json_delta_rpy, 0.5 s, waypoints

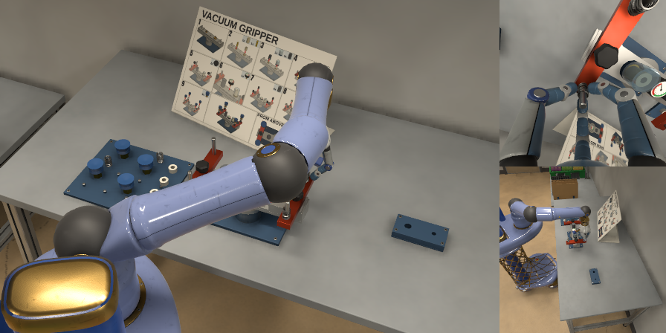R 355 -445 133, 0 0 -100, 53 85 0, 20, tips 0 -18 146, 15 9 146, -16 8 146. Base. Camera -682 -165 1145, 72 -10 -68, -13 -99 1

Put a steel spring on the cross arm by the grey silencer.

{"arm": {"position": {"x": 1.3, "y": 0.1, "z": 40.0}, "grip": 0.16, "thumb": {"thumb_x": 0.0, "thumb_y": -1.4, "thumb_z": 1.0}, "index": {"index_x": 0.7, "index_y": 1.0, "index_z": 1.0}, "middle": {"middle_x": -1.0, "middle_y": 0.7, "middle_z": 0.1}}}
